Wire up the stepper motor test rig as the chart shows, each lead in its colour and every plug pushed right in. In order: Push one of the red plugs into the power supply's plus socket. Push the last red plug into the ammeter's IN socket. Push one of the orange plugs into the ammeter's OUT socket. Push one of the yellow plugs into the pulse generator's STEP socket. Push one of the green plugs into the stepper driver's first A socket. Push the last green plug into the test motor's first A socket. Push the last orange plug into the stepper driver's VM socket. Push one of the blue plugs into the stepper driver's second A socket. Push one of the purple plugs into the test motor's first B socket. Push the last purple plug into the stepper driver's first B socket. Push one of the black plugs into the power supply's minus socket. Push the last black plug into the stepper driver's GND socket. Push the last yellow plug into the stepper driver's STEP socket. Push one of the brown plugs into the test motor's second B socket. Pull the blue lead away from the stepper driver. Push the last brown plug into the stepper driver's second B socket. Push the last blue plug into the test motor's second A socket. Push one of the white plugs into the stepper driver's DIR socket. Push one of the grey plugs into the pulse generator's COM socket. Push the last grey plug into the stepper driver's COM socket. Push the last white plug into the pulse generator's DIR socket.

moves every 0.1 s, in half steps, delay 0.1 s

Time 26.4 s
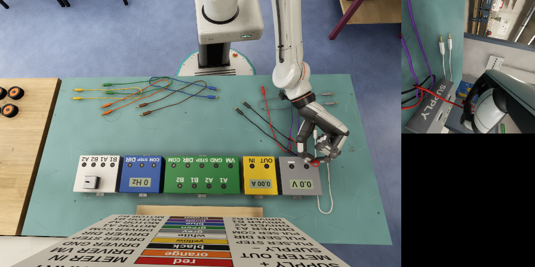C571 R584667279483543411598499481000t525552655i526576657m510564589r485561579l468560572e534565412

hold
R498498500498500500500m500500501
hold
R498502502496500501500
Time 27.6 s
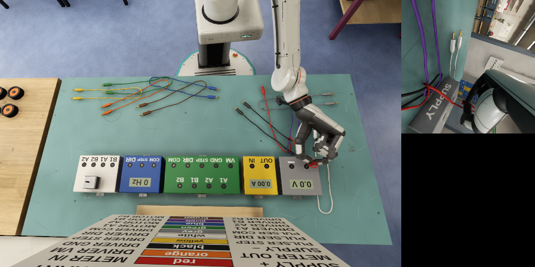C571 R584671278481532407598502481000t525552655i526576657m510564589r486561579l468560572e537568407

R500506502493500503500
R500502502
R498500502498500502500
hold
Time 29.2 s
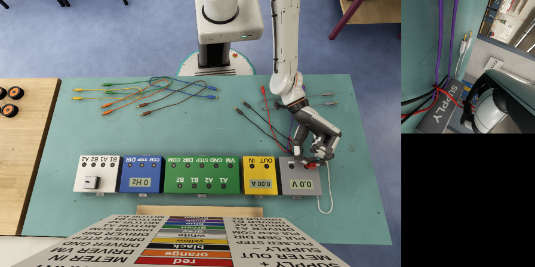C571 R584675278480528406598503480000t524552655i526576657m510564589r486561579l468560572e538571405

R497504504t501507497i502493496
R498504502t501508497i502492496
Rt501509496i502491495
R497502504t501511495i501490494
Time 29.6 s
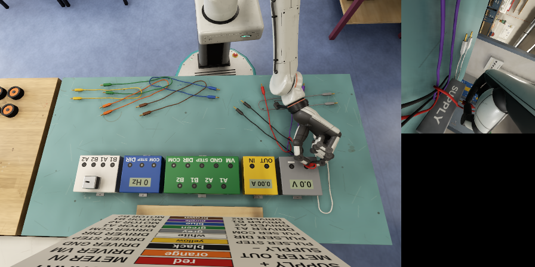C571 R584675277480528406598503480000t524552655i527576657m510564589r486561579l468560572e538571405

Rt502512494i502488493
hold
Ri502489494
R497502504t502515492i502485491
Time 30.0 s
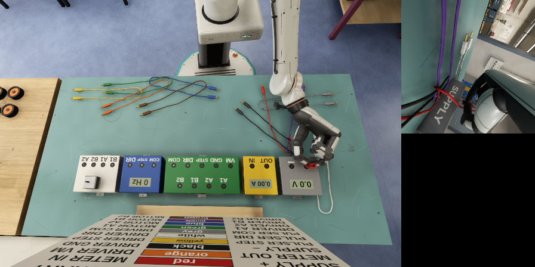C571 R584675278480528406598503480000t524553655i527576657m510564589r486561579l468560572e538571405

R497504504t503518491i503483489
R498504502t503520490i504481488
R498504502
R498504500
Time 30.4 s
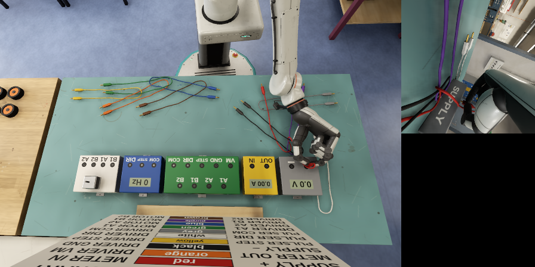C571 R584676278480528406598503480000t524553655i526576657m510564589r486561579l468560572e539572404

R498504500
R498506502
R500508502
R500508502
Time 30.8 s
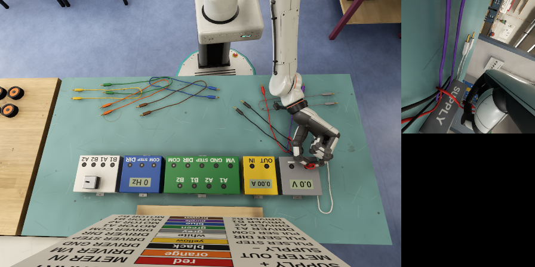C571 R584677277480528406598503480000t524553655i526576657m510564589r486561579l468560572e539572404

R498508502
R498510502
R498512502
hold
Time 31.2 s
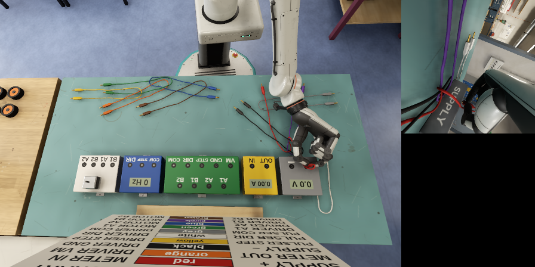C571 R584677277480528406598503481000t523553655i526576657m510564589r486561579l468560572e539573403

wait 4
R498506502
R497508504
hold
R497508504
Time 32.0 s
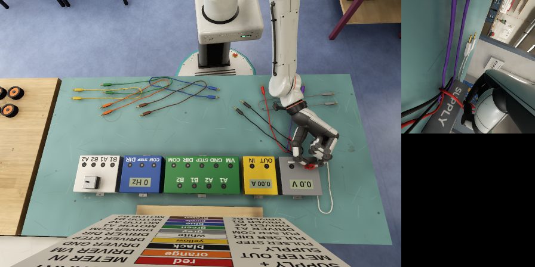C571 R584678277481528406598503481000t523553655i526576657m510564589r486561579l468560572e539573403

R497508504
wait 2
R497506504t503516492i503484491
R497504504t503512494i503487493m500500499
R497504504t502510495i501489494
R498502502t501509496i499490494
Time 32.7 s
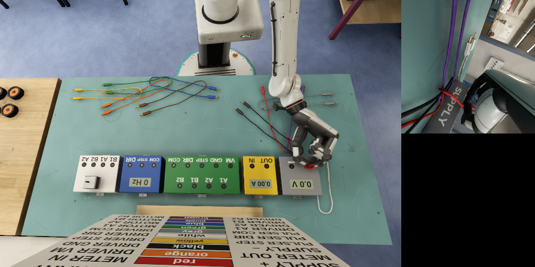C571 R584678277481528406598503481000t524553655i529577658m510564589r486561579l468560572e539573403

R498498502t502507497i500492495
R500496502i502493496
R500494502t502505498i501494497m500500501
Ri501495497m500500502r500499502l501499502
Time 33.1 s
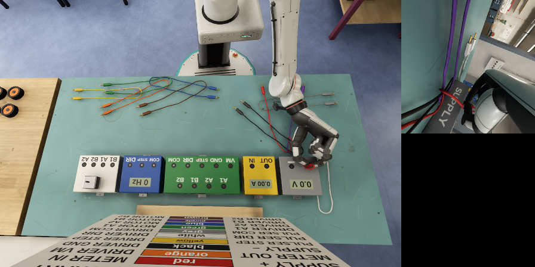C571 R584678277480529406598503480000t523553655i527576658m510564588r486561579l468560572e539573403

R498494502t501504498m500499504r500499503l501499503
Ri501496498m500499505r500498504l501498504
Rt501504498m499499505r500499503
Rr500499503l501499502
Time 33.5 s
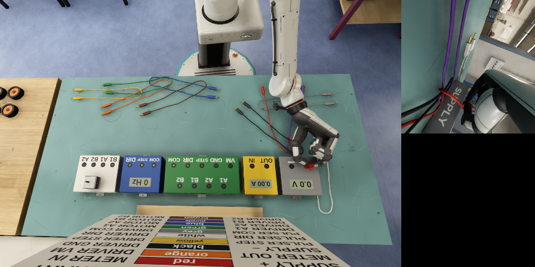C571 R584678278480528406598503480000t524552655i527576658m510563593r486560583l469558575e539572403

Rm500500502l501500502
R498498500t501501498i500500498m500500503r500499503l501500502
R498500502t501496499i499507498m500498505l501498505
Rt500493499i498511499m500498506r500500503l500498506
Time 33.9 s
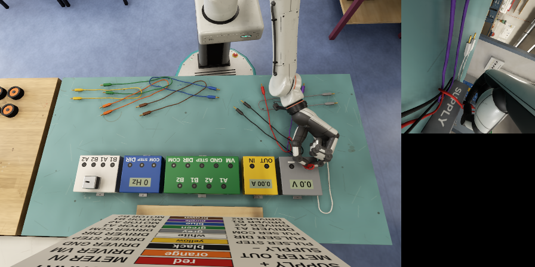C571 R584678277480528406598503480000t524552655i527577657m509562597r486559586l470557578e539573403

R499500504t500493500i498510500m500498505r500500503l500499506
R501496508m500500503r500500503l500500503
R499492516m500501503r500500503
R502484527r500500503
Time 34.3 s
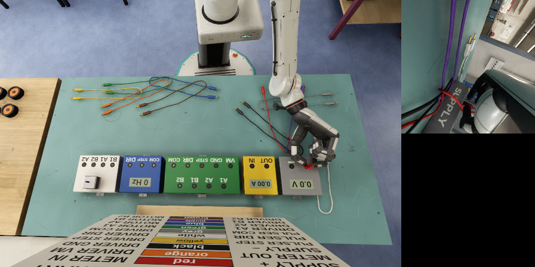C571 R584678278480528406598503481008t524545654i525588656m509560603r486558590l469556584e539572404

R504480535t500501500m500501502r500499502
R503476541504500499500r500499502
R503472541511500498500
R506468537517500497500
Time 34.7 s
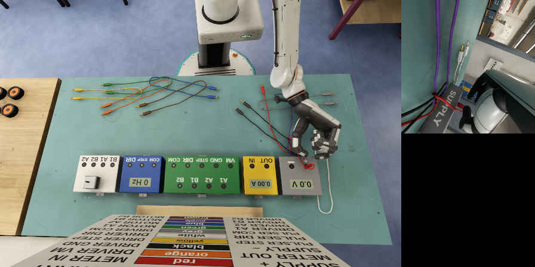C571 R585673286481530407598503481009t524545654i525588656m509561605r486557593l469556584e538566411

R507468534523498496500
R503470531525498494500
R501472529525498494500
R502474527525498494500
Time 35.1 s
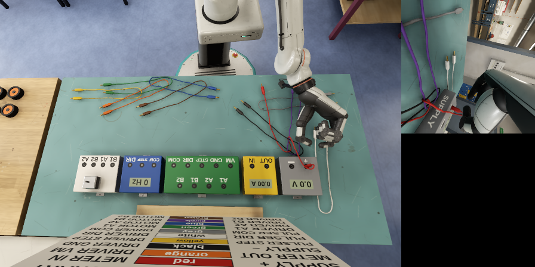C571 R587668294483546413598503483008t524545654i525588656m509561605r486557594l469556584e533559421

R502474525525498494500
R500476522523500494500
R501480520519500495500
R501482518517498495500
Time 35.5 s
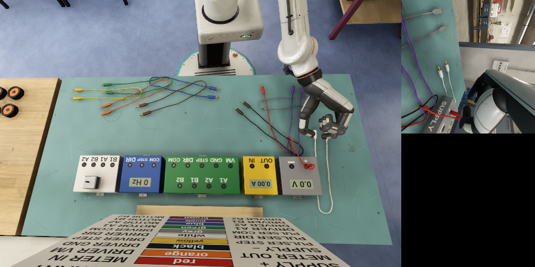C571 R588664300486561422599502484008t524545654i525588656m509561605r486557594l469556584e530555427

R501484518517498497500
R503484519515500496500
R505486519515500496500
R502486523515498496500
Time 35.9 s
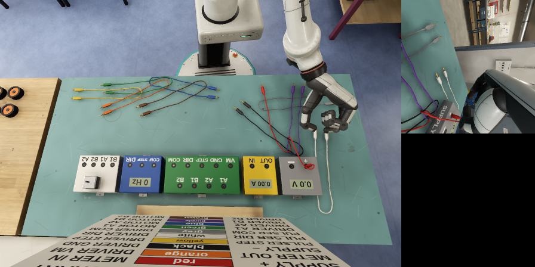C571 R589662304489570429599501485008t524545654i525588656m509561605r486557594l469556584e529554430

R500484526515498496500
R500486524513500496500
R501490518509500497500
R500494510
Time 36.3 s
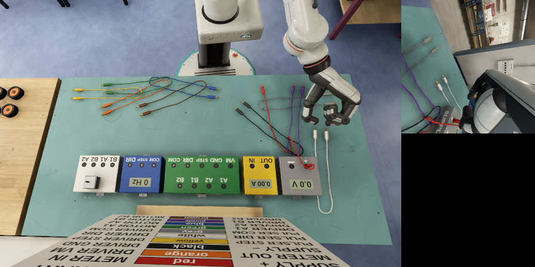C571 R590659309491576436599500486008t524545654i525588656m509561605r486557594l469556584e527553433

R499498504502500500500
R498500502
hold
hold
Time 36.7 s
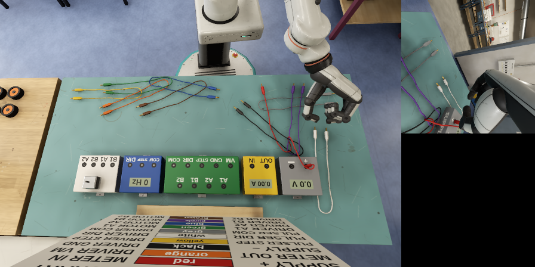C571 R590659310491577437599500486008t524545654i525588656m509561605r486557594l469556584e527553433

hold
Rt500499502i499502503
Rt500491510i497514514
Rt499469521i495536521
Rt501450519i496549515
Rt500458510i500540504
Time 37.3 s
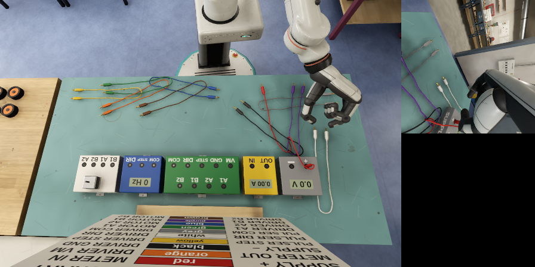C571 R590659310491577437599500486044t524524672i520617677m509561605r486557594l469556584e527553433

Rt498472500i502520498
Rt497489498i502507498
Rt498494498
hold
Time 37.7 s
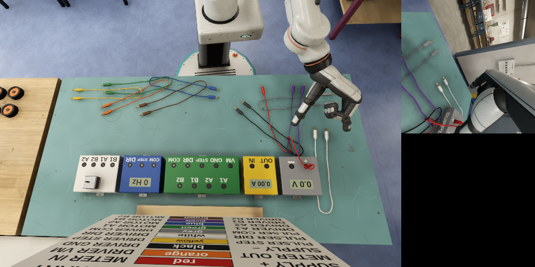C571 R590659310491577437599500486096t522487676i521646677m509561605r486557594l469556584e527553433

hold
Rt500499500
hold
hold
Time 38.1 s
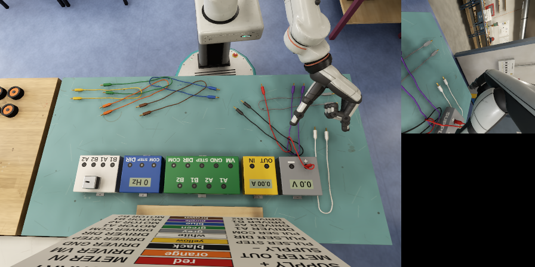C571 R590659310491577437599500486098t521484675i522644678m509561605r486557594l469556584e527553433

hold
hold
R494494511504500499500t500502501i500499501
R488492522510498500500t500507501i500493500
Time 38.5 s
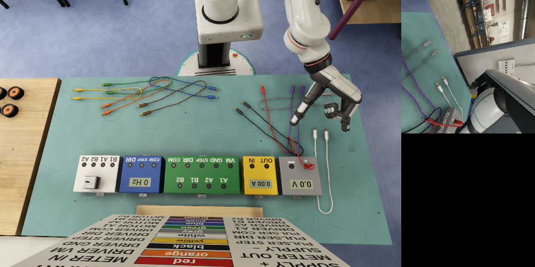C571 R590659311491578438599500486097t521485675i522644678m509561605r486557594l469556584e527552433

R481492531514498500500t500511501i500488500
R476494536520498499500t500514501i500488500
R473496540524496500500i500488500
R471496538528496501500i500487500
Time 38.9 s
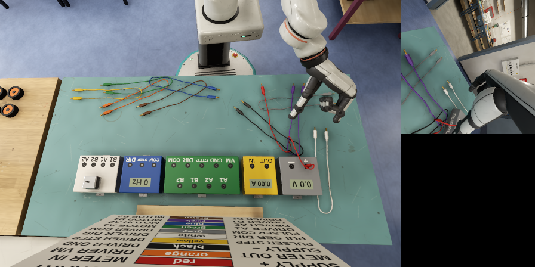C571 R586658319493585449599502489073t522501678i522628678m509561605r486557594l469556584e524551437

R472496532530496501500t500503498i500487500
R475500528530496501500t500508499i500487500
R477502529531496499500t500511500i500488500
R479502527531496499500t500512500i500488500
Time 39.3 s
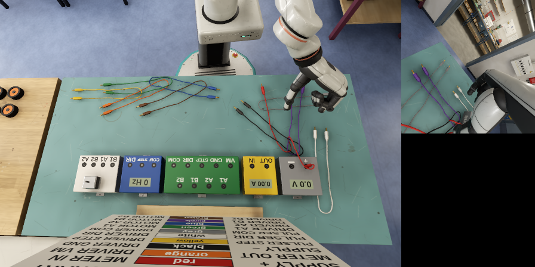C571 R581659327495595468600503493057t522508676i522611678m509561605r486557594l469556584e523552435

R478504525530496501500t500512500i500488500
R478506525530494501500t500511500i500488500
R476504524528494501500t500511500i500488500
R478506523528496501500t500511500i500490500
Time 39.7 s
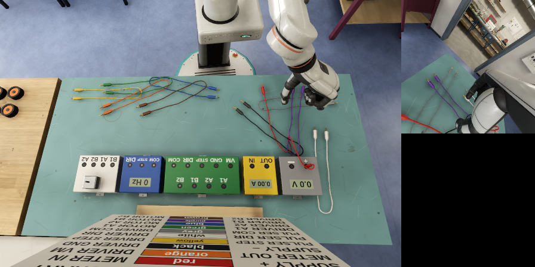C571 R576660333495599488600505498035t522523677i522596678m509561605r486557594l469556584e523554429

R480508523530496501500t500511500i500495500
R480508523531496499500t500511500i500497500
R478510525531496499500t500511500
R478510525528496501500t500507500
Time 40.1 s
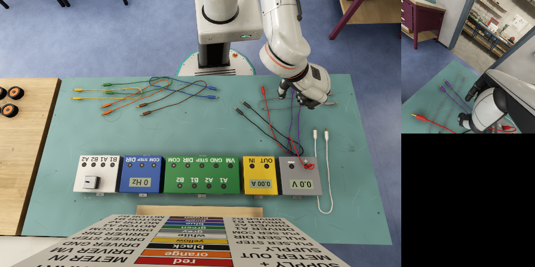C571 R572662339495599510600505502018t522536677i522590678m509561605r486557594l469556584e523557421

R478514525528494501500t500502499i500495499m500500499r500500499l501500499
R478514523529494499500t500501500i500499500m500501500r500499500l501500500
R478518523531496499500i500499500r500500501
R480520525530496501500t500504499i500497499m500500498r500500498l500500499
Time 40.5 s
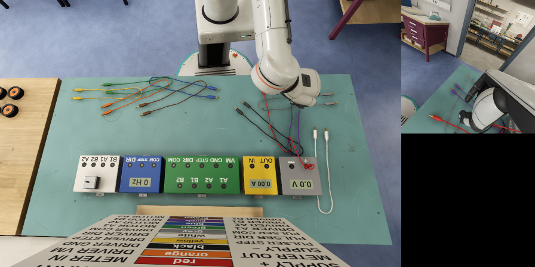C571 R567665346495595531600503507014t522540677i522588678m509562605r486557594l470555584e523562412

R482524525528496501500t499502500i499501500m499500501r500501500l500500501
R483526528528496501500t500501500i499500500m499500501
R481530529531494499500t500503500i500498500m500500498r500500498l500500498
R481534527529494499500t500501500i500501500m500500501r500500501l501500500
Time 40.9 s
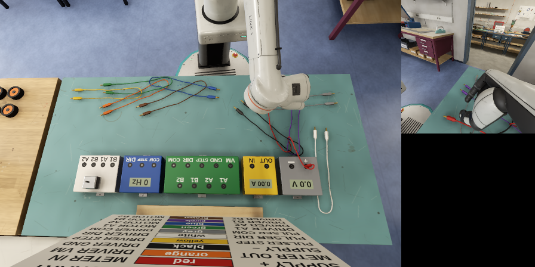C571 R563670353493586550599501511011t522542676i522587678m509562605r486558593l470556584e523569403

R481546531524496500500t500501500i500502500m500500501l500500501
R480552533518498501500r500500502
R483552528510498500500
R489548518
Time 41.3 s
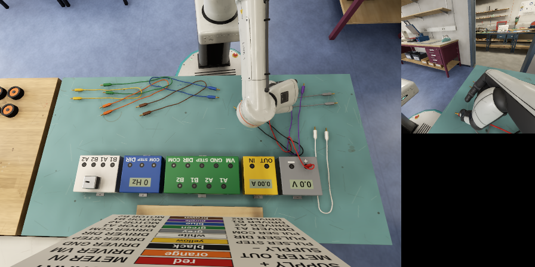C571 R559681359492578561599499514011t522543676i522589678m509562606r486557594l469556585e522576396

R494538511
R497524504
R500510502
R500502502
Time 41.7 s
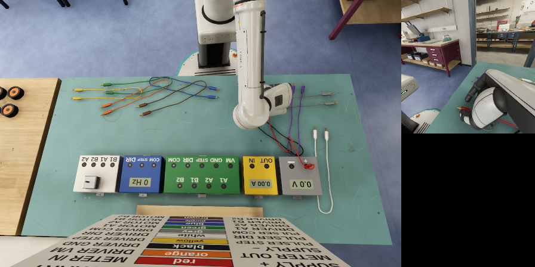C571 R558687361492578562599499514011t522543676i522589678m509562606r486557594l469556585e522578394

hold
hold
R498500500
R498504500
R498508500
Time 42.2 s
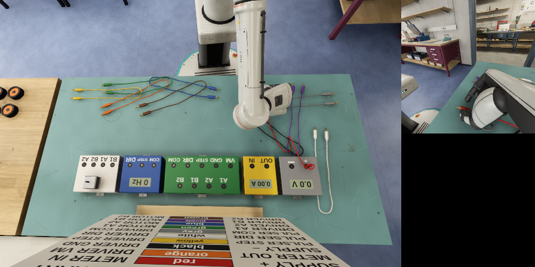C571 R558687360492579561599500514011t522543676i522589678m509562606r486557594l469556585e522578394

R496508499
R496508499
R498508502
R498508502498500502500
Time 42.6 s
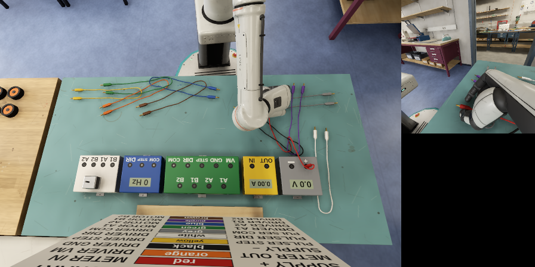C571 R558690360492578561599500514011t522543676i522589678m509562606r486557594l469556585e522579393

R497508504
R497508504500500500500
Rt498503499i499497499m500500497r500500498l501500498
Rt498504499m500499495r500500496l501501496
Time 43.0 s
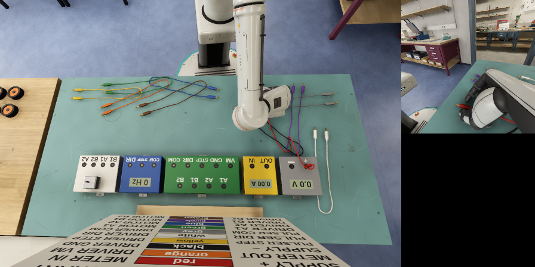C571 R558690360491579561599500514011t524544676i523589678m509562606r486557594l469556585e522579393

Ri500497499r500500496
Rt498504499i500496499m500500495r500500496l501501496
R497504504t499507498i501492498m500500495r500500496l500501497
Rt499509498i501492498r500500496l500501497
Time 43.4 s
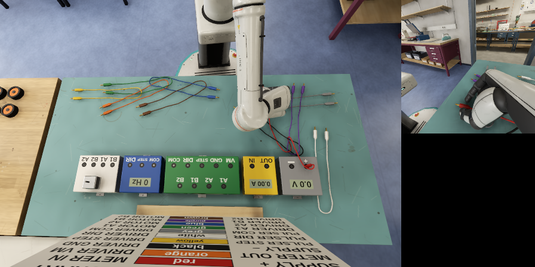C571 R558690360491579561599500514006t524546675i523585677m509562599r486557589l470557580e522579393

Rm500500496r500501496l500501497
R499500504t498505499i500497499m500500496r500501496l500501497
Ri500497500m500500496r499501496l500501497
Rm500500496r499501496l500501497
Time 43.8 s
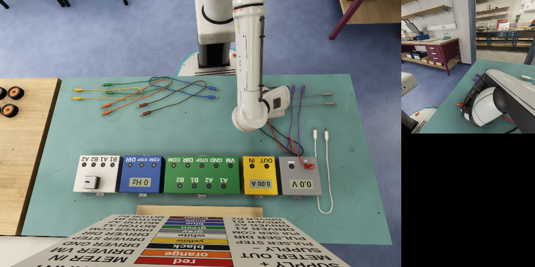C571 R558690360491579561599500514000t524554674i524578675m509562594r486558584l469558576e522579393

Rt498504499m500501497l500501497
Rt499505499i501497499m500501497r500502498
Rm500502498
Rt499505499i500496499r500502499
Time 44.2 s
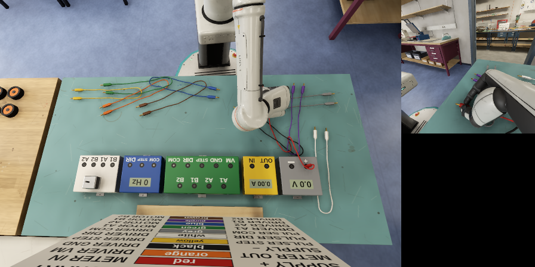C571 R558690360491579561599500514000t524554674i524577675m509563590r486560580l469559573e522579393

hold
hold
R500494502t499505499i501495499
R497490504
R497488504t500504499i501496499
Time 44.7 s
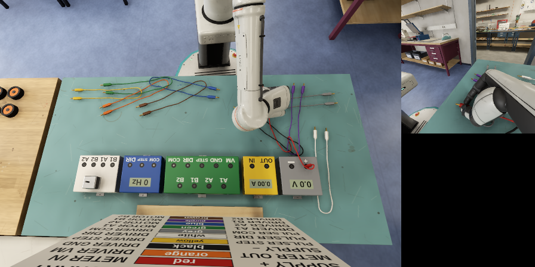C571 R558689360491579561599500514000t523556674i524576676m509564589r486561580l469559572e522579393

R500486502t499498501i499502501
R500486500m500499502r500500501l501499501
R500486500t498495502i498506502m499498517r500496514l501496512
R498486502t499499502i500501502
